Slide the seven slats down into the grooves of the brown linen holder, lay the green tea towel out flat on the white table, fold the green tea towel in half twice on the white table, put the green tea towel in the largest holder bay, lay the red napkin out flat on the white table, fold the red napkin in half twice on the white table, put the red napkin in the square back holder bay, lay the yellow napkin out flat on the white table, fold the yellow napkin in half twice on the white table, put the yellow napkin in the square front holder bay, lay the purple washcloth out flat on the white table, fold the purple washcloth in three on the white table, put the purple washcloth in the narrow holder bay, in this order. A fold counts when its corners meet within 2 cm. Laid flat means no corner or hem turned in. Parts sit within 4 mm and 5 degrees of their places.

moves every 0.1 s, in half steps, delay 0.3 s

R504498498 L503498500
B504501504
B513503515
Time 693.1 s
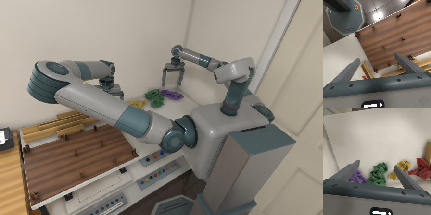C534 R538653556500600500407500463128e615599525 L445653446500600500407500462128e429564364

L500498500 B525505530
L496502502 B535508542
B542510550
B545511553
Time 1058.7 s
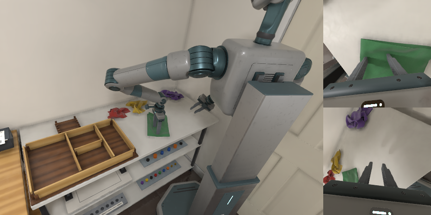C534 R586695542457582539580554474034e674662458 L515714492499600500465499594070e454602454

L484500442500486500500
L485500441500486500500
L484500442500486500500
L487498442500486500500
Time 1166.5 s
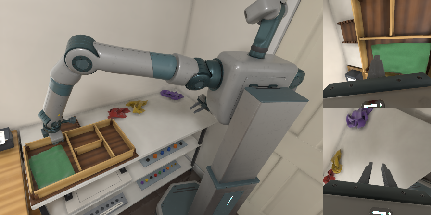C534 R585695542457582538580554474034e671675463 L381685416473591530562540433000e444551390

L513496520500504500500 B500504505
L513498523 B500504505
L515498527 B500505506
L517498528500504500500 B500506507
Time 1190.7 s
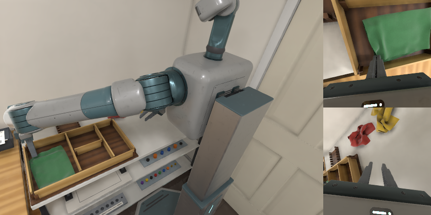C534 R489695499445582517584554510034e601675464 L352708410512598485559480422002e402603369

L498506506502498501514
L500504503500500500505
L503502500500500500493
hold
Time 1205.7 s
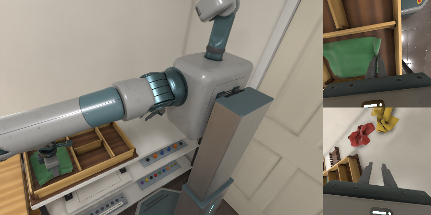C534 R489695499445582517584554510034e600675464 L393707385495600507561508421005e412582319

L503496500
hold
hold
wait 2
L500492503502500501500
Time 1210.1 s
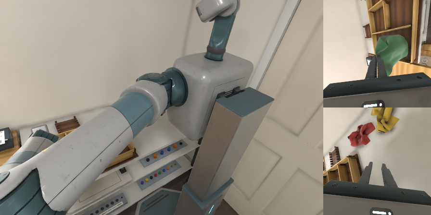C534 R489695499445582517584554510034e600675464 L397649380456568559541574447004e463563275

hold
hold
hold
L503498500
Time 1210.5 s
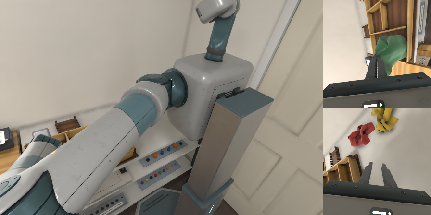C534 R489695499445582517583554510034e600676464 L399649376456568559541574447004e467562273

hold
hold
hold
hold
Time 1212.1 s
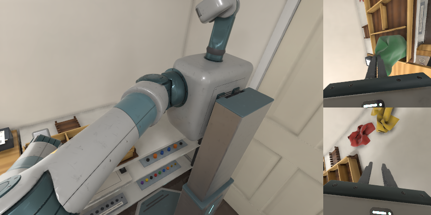C534 R489695499445582517584554510034e600676464 L400649376456568559541574447004e468561273

hold
hold
hold
hold
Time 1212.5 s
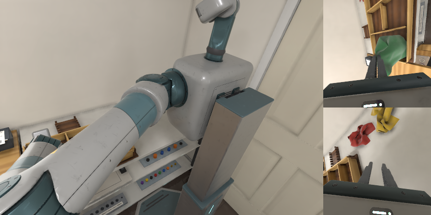C534 R489695499445582517584554510034e600676464 L400649376456568559541574447004e468561273

hold
hold
hold
hold
L500498503497500498500
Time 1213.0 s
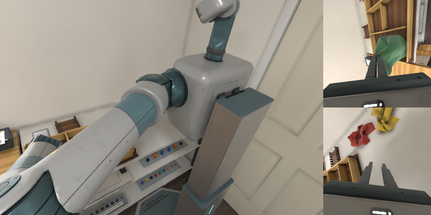C534 R489695499445582517584554510034e600676464 L400649376456568559541574447004e468561273

L498498506492500494500
L492498514484500488500
L487498520475500483500
L483498525470500480500
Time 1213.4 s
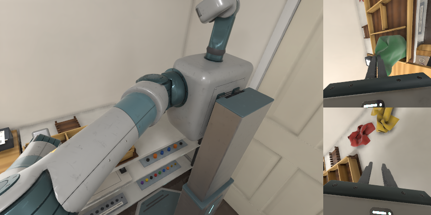C534 R489695499445582517584554510034e600676464 L399649376456568558542573446004e467561273

L482498527467500477500
L484498528467500475500
L485496526467500475500
L487496527467500475500
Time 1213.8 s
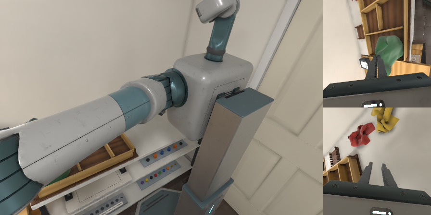C534 R489695499445582517584554510034e600676464 L397649379463578550548562438004e454552280

L488494526465500476500
L488494526465500476500
L488494526464500475500
L489494522465500473500
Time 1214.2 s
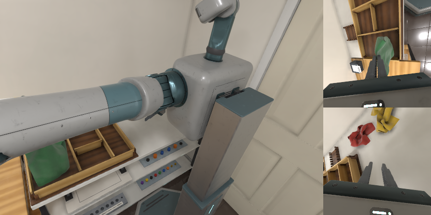C534 R489695499445582517584554510034e600676464 L393649384477592531556538427004e439548291

L491494518465500473500
L494496511465500476500
L500498507465500476500
L502502501465500476500
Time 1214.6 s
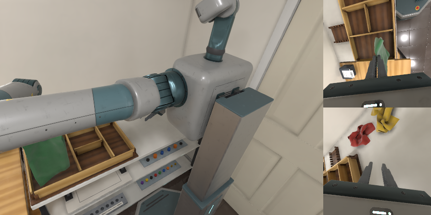C534 R489695499445582517584554510034e600676464 L390649388492599512560514422004e425558301

L504502498464500475500e448564581
L504502498464500475500
L504500498464500475500
L506500499464500475500
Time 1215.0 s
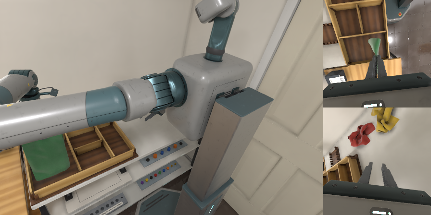C534 R489695499445582517584554510034e600676464 L390649389505600495561493421004e415569313

L504500501465502476500
L503498500469502479500
L504498501472502481500e475522572
L504498501475500483500e476494565
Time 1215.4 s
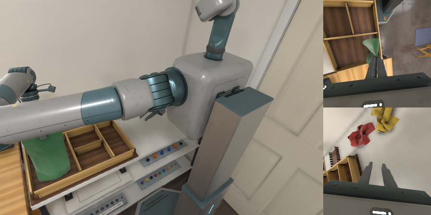C534 R489695499445582517584554510034e601675464 L390650389522594473557465426004e407579327

L504496501475500483500e473470568
L503496500473500482500e474460573
L502494497473500482500e477458573
L505496494475500483500e481464568
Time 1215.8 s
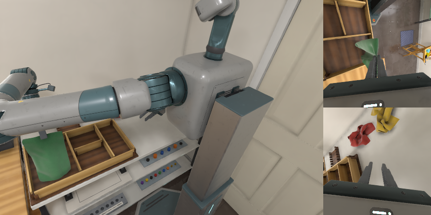C534 R489695499445582517584554510034e601675464 L390650389532586459552448432004e403584339

L510498487480500487500e488474549
Re496502502 L515498481486500492500e494486521
L518498476e499492502
L521502473497500498500e501494488
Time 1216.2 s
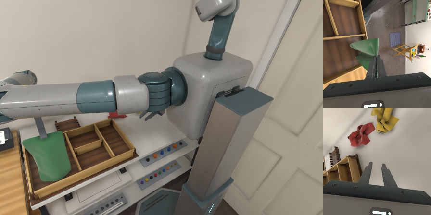C534 R489695500445582517584554510034e601675464 L390650389542573446545432442004e399577350

L520500477e501492488
L516500482500500497500e500492493
L510500490e499494502
L506500495498500499500
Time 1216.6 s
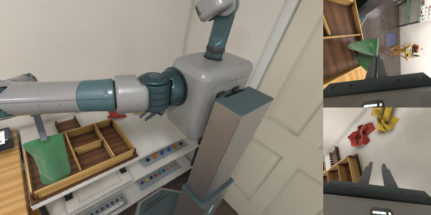C534 R489695499445582517584554510034e601675464 L393650385544570443543428445004e398575351

hold
hold
L504496498
hold
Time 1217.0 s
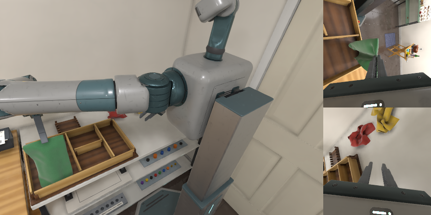C534 R489695499445582517584554510034e600675464 L394651383544569443542428445004e399573350

hold
hold
hold
hold
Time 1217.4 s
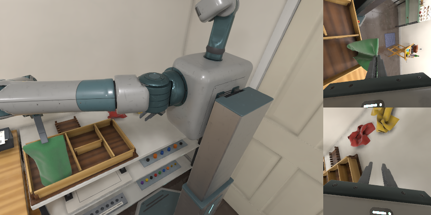C534 R489695499445582517584554510034e600675464 L394651383544569443542428445004e399573350

hold
hold
hold
hold
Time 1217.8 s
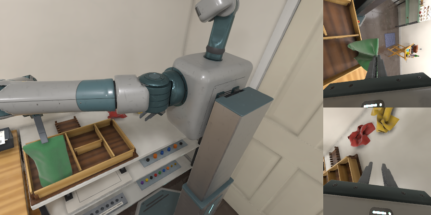C534 R489695499445582517584554510034e600675464 L394651383544569443542428445004e399573350

hold
hold
hold
hold
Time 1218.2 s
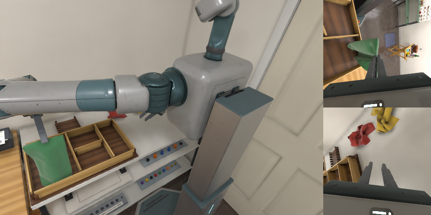C534 R489695499445582517584554510034e600675464 L394651383544569443542428445004e399573350

hold
hold
hold
hold
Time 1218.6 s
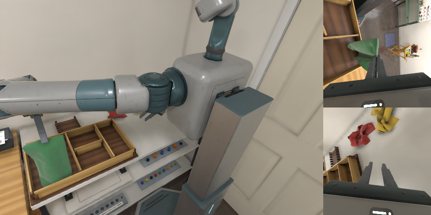C534 R489695499445582517584554510034e600675464 L394651383544569443542428445004e399573350

hold
hold
hold
L504492498502500501500
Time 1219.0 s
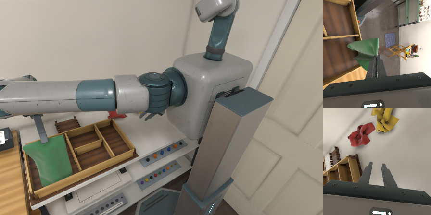C534 R489695499445582517584554510034e600675464 L394651383544569443542428445004e399573350

L505484496503500502500
L508472493508500506500
L510460490510500507500
L511452488513500510500
L513448487514500511500
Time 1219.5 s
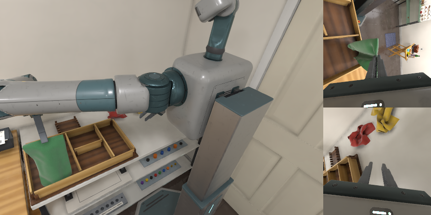C534 R489695499445582517584554510034e600675464 L394649383543570443542429444004e399573349

L515452484514500511500
L520456477513500510500
L528468466512498507500
L537480455512498507500
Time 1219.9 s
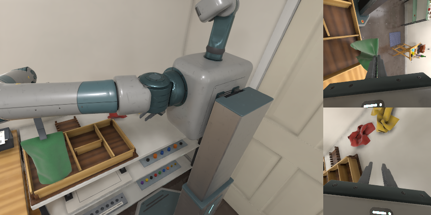C534 R489695499445582517584554510034e601675464 L396642381539577449547436439004e401570340

L544488446510500507500
L548492441510500507500
L550496438510500507500
L550498438510500507500
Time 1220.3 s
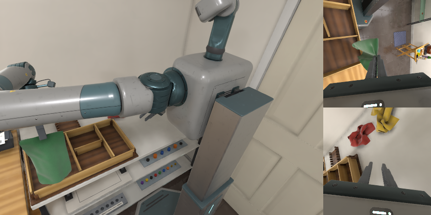C534 R489695499445582517584554510034e600675464 L400637375535582455550443435004e406569328

L550498438510500507500
L549498439510500507500
L548500441511498506500
L545508444509498504500
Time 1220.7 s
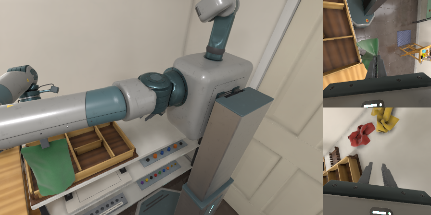C534 R489695499445582517584554510034e600675464 L408637365530586460552450431004e414570314

L539522452
L532536461503500502500
L526550469
L522558474
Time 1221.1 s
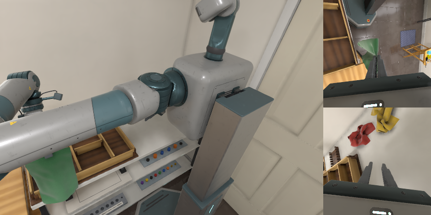C534 R489695499445582517584554510034e600675464 L416638355527590465555456429004e425571300

L520562477
L519564479
L514564485500500500500
L509566492498500499500
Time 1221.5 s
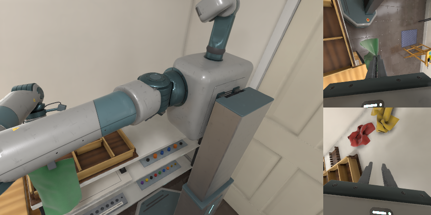C534 R489695499445582517584554510034e600675464 L420647350527590465555456429004e430571295

L505568496497500498500
L501570498497500498500
L502572501495500496500
L500572503
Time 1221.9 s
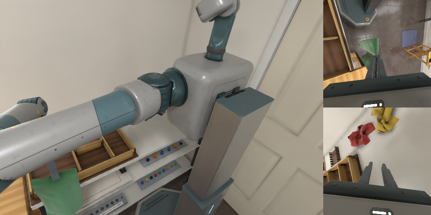C534 R489695499445582517584554510034e600675464 L421658348528589465554455429004e430571295

L500572503494500498500
L500570503494500498500
L496560509495500496500
L491550516494500495500
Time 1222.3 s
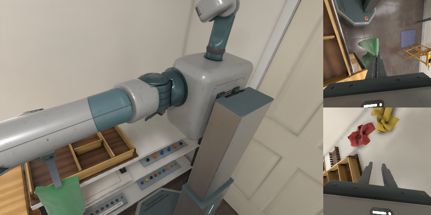C534 R489695499445582517584554510034e600675464 L421669348530588462553452430004e424571301

L486536525492500494500
L481526531490500493500
L478518536490500493500
L475516536489500494500e457514576
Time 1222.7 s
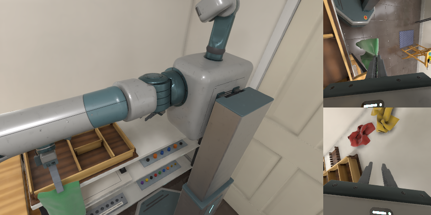C534 R489695499445582517584554510034e600675464 L420680349532585459552448432004e417573310

L475514536489502494500
L475514536489502494500
L475514536490500493500
L478512536492500494500
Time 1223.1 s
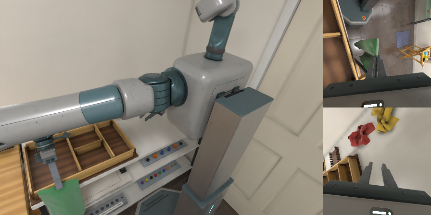C534 R489695499445582517584554510034e600675464 L416685355536581454549441436004e410576321

L476508535494500495500
L476506535494500498500
L477504533494500498500
L479504534494500498500
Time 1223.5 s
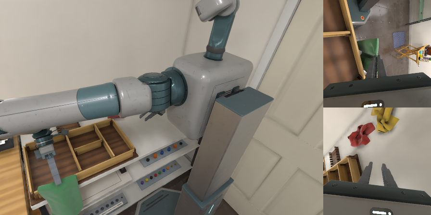C534 R489695499445582517584554510034e601675464 L411688361540577449546436439004e404579333

L479502534495500496500
L477502533495500496500e486510557
L477502533
L477504533497502498500
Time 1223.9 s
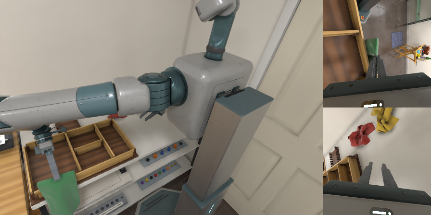C534 R489695499445582517584554510034e601675464 L407689367541574447545433441004e401581342

L477504533497502498500
L480502533495500496500
L485500526496500499500
L488500519
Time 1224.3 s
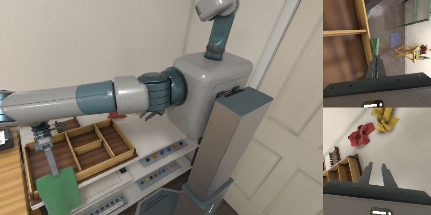C534 R489695499445582517584554510034e601675464 L402690373542572445544431443004e399583351

hold
hold
hold
hold
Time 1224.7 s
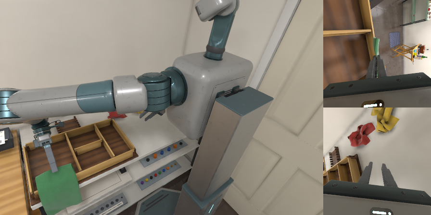C534 R489695500445582517584554510034e601675464 L399691377543570444543429444004e398585358

hold
hold
hold
hold
